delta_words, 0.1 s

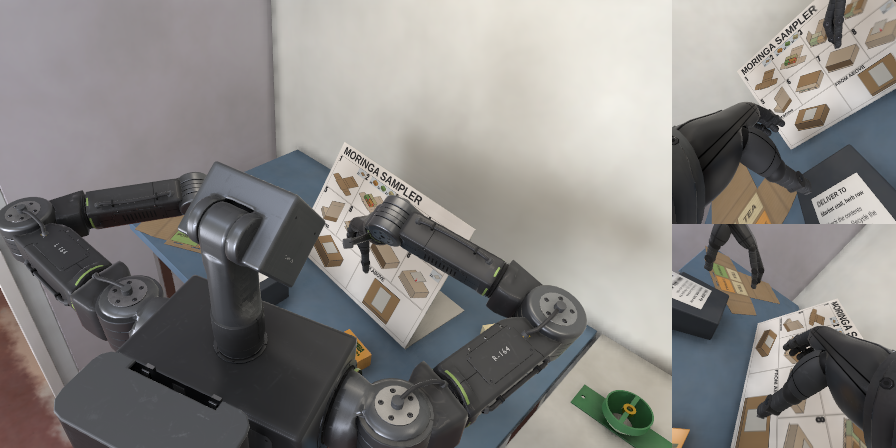R 75 720 825, -3 100 9, -29 -10 95, 79, tips 12 -6 104, 18 86 105, 3 85 105, -11 86 102, -24 85 88. L -134 749 915, 23 97 8, -71 23 -67, 79, tips 13 7 104, 18 -85 105, 3 -85 105, -11 -86 102, -24 -85 87. Base. Camera 1709, 2 62 79, 100 -4 0

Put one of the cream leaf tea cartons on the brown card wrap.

R right 0 open 1t500500500m500500500r500500500l500500500 L right 0t500500500m500500500r500500500l500500500 B496492498
